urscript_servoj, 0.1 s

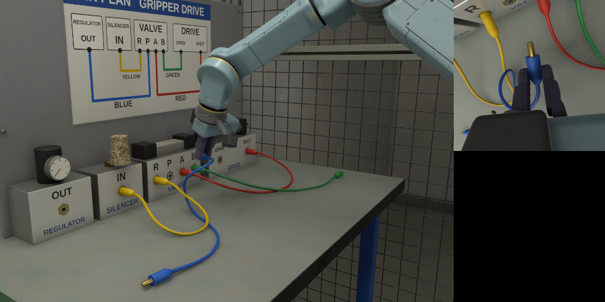R joints 17 47 28 81 -50 46 23, 725 -21 119, 36 -6 -93, -17 -99 0, 15. Torso joints 535. Base. Camera 140 681 324, 58 -79 -21, -81 -59 0
servoj([0.2950, 0.8135, 0.4842, 1.4178, -0.8722, 0.8032, 0.4045])
rq_move(202)
set_torso([0.535])
set_base([0.000, 0.000, 0.0000])

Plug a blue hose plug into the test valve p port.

servoj([0.3050, 0.8955, 0.5399, 1.2792, -0.8687, 0.8629, 0.2042])
rq_move(255)
